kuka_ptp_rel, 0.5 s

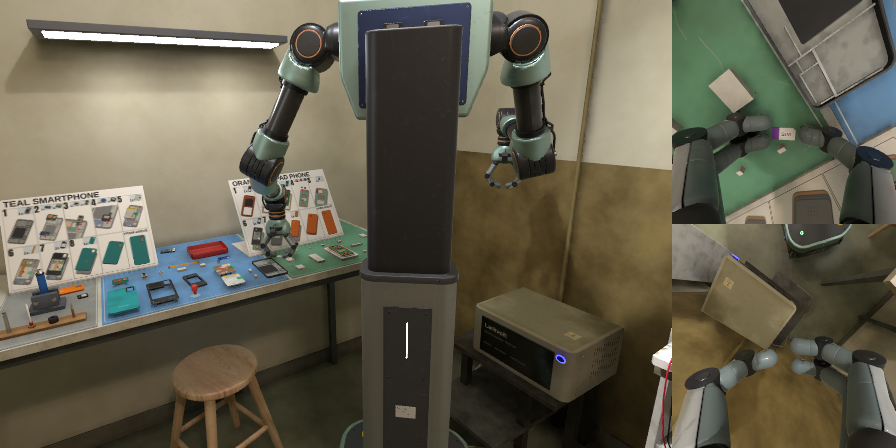R joints 17 16 97 16 -113 -76, 490 -322 230, 0 0 -100, 20 98 0, 13, tips 0 -15 130, 12 14 130, -12 15 131. L joints -5 29 71 32 -68 -97, 352 458 -1, 0 0 -100, -4 100 0, 27, tips 0 23 129, 12 -21 130, -12 -21 130. Torso joints 907. Base. Camera -969 5 511, 95 17 -27, 17 -98 -3

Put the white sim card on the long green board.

R: PTP_REL {A1 0.13, A2 -0.08, A3 -0.17, A4 -0.11, A5 0.00, A6 -0.06}
R: GRIP(12.9)
L: PTP_REL {A1 0.20, A2 -0.11, A3 -0.41, A4 -0.06, A5 0.13, A6 -0.18}
L: GRIP(18.3)
L: SET_thumb({thumb_x 0.0, thumb_y -5.2, thumb_z 0.0})
L: SET_index({index_x 0.0, index_y 2.9, index_z 0.6})
L: SET_middle({middle_x 0.0, middle_y 4.2, middle_z 0.6})
